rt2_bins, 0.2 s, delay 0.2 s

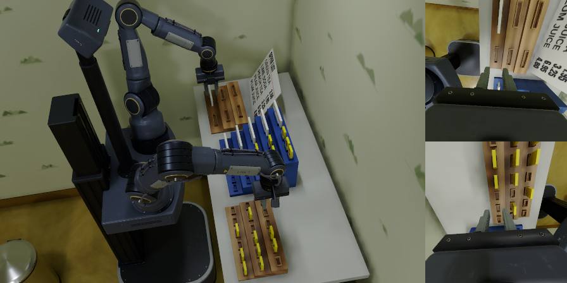R 463 -300 155, 0 1 -100, -100 -1 0, 28. L 344 268 184, 0 0 -100, 100 0 0, 28. Base. Camera 267 -1039 1370, 3 66 -75, 99 -13 -8

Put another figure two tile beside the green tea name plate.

0 127 115 114 128 128 127 190 128 128 128 128 128 128 190 128 128 128
